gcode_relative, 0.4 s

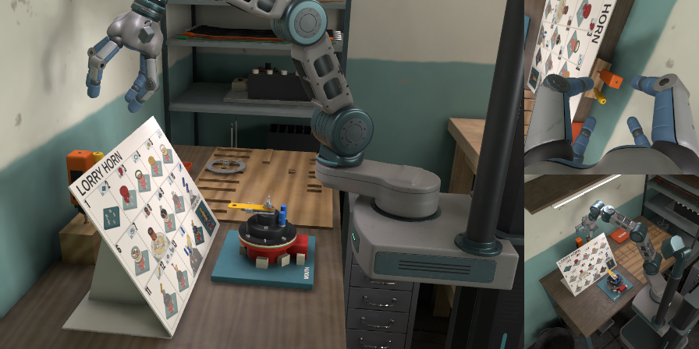R 667 153 347, 39 17 -90, 88 -36 31, 89, tips 0 -53 157, 55 0 158, 0 55 158, -55 0 158. Base. Camera 260 1147 582, 11 -93 -36, -99 -12 2

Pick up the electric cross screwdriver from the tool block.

G91 G1 X39.1 Y14.4 Z-42.1 A1.3 B3.9 C-14.4 S74.5
M100 (thumb) 0.0 5.5 0.0
M100 (index) -5.4 0.0 0.1
M100 (middle) 0.0 -5.4 0.0
M100 (ring) 5.4 0.0 0.1
